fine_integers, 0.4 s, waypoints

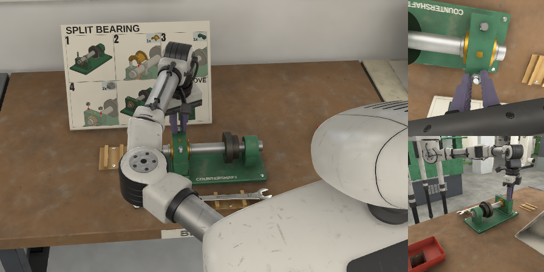R 865 -10 997, 0 0 -100, -8 100 0, 16. Camera -80 343 1908, 67 -30 -68, -39 -92 3
86514,-957,99725,-1191,31377,37,1606

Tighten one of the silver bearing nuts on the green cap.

86414,-936,99781,2182,31310,35,2606
